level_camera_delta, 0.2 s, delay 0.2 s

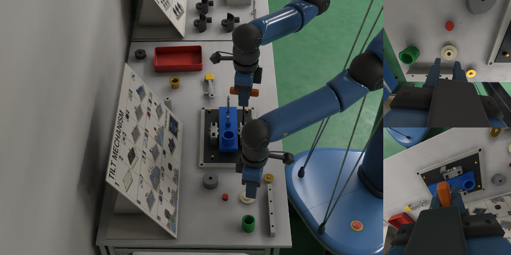R 109 1125 1140, 0 100 0, -19 0 -98, 21. L 118 1229 893, 0 100 0, 22 0 97, 30. Base. Camera 1286, -3 74 68, 100 4 0

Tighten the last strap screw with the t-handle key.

R500505500500559500489 B500500500
